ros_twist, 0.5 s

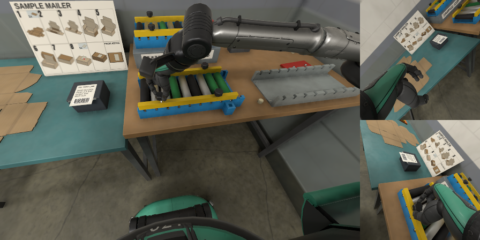R 461 -10 955, 0 0 -100, 77 64 0, 14, tips 16 26 124, 16 65 125, 7 45 62, -10 43 56, -22 42 51. L 274 559 1063, 1 0 -100, -98 19 -1, 46, tips 15 -16 124, 24 -78 126, 7 -77 125, -10 -40 66, -22 -39 59. Base. Head -10 45. Camera 152 -14 1243, 57 -12 -81, -17 -98 3

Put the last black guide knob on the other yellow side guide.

right_twist: {linear: {x: -0.002, y: -0.001, z: -0.007}, angular: {x: 0.00, y: 0.00, z: 0.00}}
right_gripper: {position: 0.000}
right_thumb: {thumb_x: 0.000, thumb_y: 0.000, thumb_z: 0.000}
right_index: {index_x: 0.000, index_y: 0.000, index_z: 0.000}
right_middle: {middle_x: 0.000, middle_y: 0.000, middle_z: 0.000}
right_ring: {ring_x: 0.000, ring_y: 0.000, ring_z: 0.000}
right_little: {little_x: 0.000, little_y: 0.000, little_z: 0.000}
left_twist: {linear: {x: 0.000, y: 0.000, z: 0.000}, angular: {x: 0.00, y: 0.00, z: 0.00}}
left_gripper: {position: 0.046}
left_thumb: {thumb_x: 0.000, thumb_y: 0.000, thumb_z: 0.000}
left_index: {index_x: 0.000, index_y: 0.000, index_z: 0.000}
left_middle: {middle_x: 0.000, middle_y: 0.000, middle_z: 0.000}
left_ring: {ring_x: 0.000, ring_y: 0.000, ring_z: 0.000}
left_little: {little_x: 0.000, little_y: 0.000, little_z: 0.000}
cmd_vel: {linear: {x: 0.000, y: 0.000}, angular: {z: 0.000}}
head: {pan: 0.00, tilt: 0.00}
